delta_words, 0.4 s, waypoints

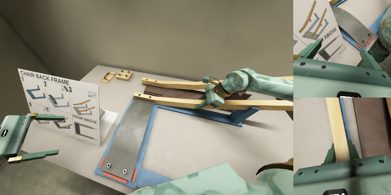R 286 434 329, -39 91 11, 27 0 96, 30. L -312 340 129, 74 61 30, 30 11 -95, 110. Base. Head -14 49. Camera 512, 0 75 66, 100 0 0

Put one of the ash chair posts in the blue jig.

R up 6 near 1 tipaway 0 close 10 L right 0 B500499500 E496500
